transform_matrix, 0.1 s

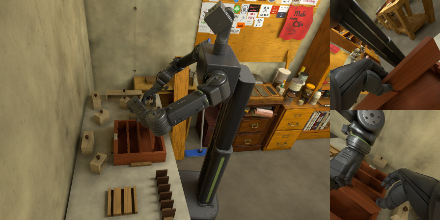R 390 -42 233, -5 25 -97, 98 19 0, 30, tips 12 18 105, 20 60 105, 5 61 105, -8 34 55, -18 33 50. L 360 81 165, -1 -5 -100, 97 24 -2, 7, tips 13 -26 105, 21 -45 106, 6 -47 106, -8 -36 47, -19 -35 42. Base. Camera 338 1079 1068, -3 -79 -61, -100 -2 9
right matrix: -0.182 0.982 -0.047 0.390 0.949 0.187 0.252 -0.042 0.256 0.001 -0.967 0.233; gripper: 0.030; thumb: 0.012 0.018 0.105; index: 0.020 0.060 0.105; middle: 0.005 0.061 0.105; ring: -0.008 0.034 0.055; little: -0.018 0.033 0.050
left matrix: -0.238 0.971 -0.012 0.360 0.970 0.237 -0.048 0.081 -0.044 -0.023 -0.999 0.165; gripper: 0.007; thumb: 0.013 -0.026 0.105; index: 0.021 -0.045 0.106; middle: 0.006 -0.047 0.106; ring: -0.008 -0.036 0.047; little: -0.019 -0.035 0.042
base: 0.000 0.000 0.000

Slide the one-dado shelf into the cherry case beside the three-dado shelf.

right matrix: -0.182 0.982 -0.047 0.390 0.950 0.188 0.251 -0.042 0.256 0.001 -0.967 0.233; thumb: 0.012 0.017 0.105
left matrix: -0.223 0.975 -0.008 0.360 0.974 0.222 -0.046 0.080 -0.043 -0.018 -0.999 0.165; gripper: 0.000; thumb: 0.017 -0.046 0.098; index: 0.017 -0.034 0.101; middle: 0.005 -0.039 0.102; little: -0.018 -0.035 0.043
